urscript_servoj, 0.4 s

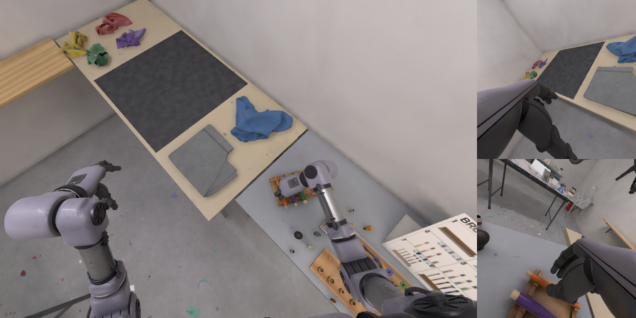R joints -5 15 99 52 -94 -86, 337 -252 847, -2 0 -100, -3 100 0, 20, tips 15 30 125, 22 64 125, 5 64 125, -11 40 66, -27 37 60. L joints 7 16 135 14 -103 12, 440 312 1122, 0 0 -100, -100 0 0, 96, tips 15 12 123, 26 -105 124, 5 -106 125, -16 -106 122, -40 -102 103. Torso joints 597. Base. Head -14 68. Camera 216 -13 1685, 37 -9 -93, -23 -97 0
servoj([-0.0793, 0.2619, 1.7297, 0.9135, -1.6422, -1.5018]) # right
rq_move(203) # right
set_thumb([0.015, 0.030, 0.125]) # right
set_index([0.022, 0.064, 0.125]) # right
set_middle([0.005, 0.064, 0.125]) # right
set_ring([-0.011, 0.040, 0.066]) # right
set_little([-0.027, 0.037, 0.060]) # right
servoj([0.1149, 0.2846, 2.3529, 0.2495, -1.7965, 0.2034]) # left
rq_move(0) # left
set_thumb([0.015, 0.012, 0.123]) # left
set_index([0.026, -0.105, 0.124]) # left
set_middle([0.005, -0.106, 0.125]) # left
set_ring([-0.016, -0.106, 0.122]) # left
set_little([-0.040, -0.102, 0.103]) # left
set_torso([0.597])
set_base([0.000, 0.000, 0.0000])
set_head([-0.2364, 1.1821])

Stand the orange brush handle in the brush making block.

servoj([-0.0653, 0.2419, 1.6964, 0.8890, -1.6318, -1.5234]) # right
rq_move(202) # right
set_thumb([0.016, 0.029, 0.124]) # right
set_index([0.023, 0.064, 0.125]) # right
set_ring([-0.011, 0.039, 0.066]) # right
set_little([-0.027, 0.037, 0.059]) # right
servoj([0.1142, 0.2872, 2.3531, 0.2531, -1.7958, 0.2063]) # left
